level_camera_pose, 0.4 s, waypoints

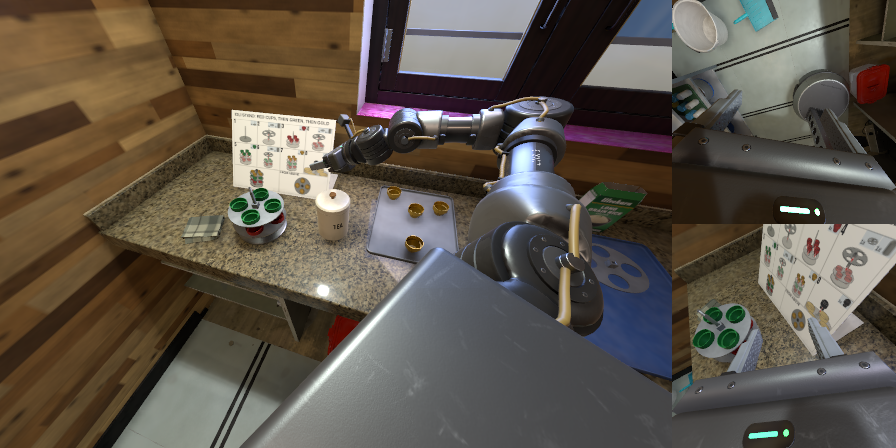R -46 384 630, -68 52 51, 60 0 80, 64. L -531 359 -183, 0 100 0, 73 0 68, 110. Base. Head -43 47. Camera 601, 0 73 68, 100 0 0
R488596408432552551560500580064 L367590204500600500573500568110 B500500500 E500500

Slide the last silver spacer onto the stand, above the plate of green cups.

R528598402460549577589500546064 E501500
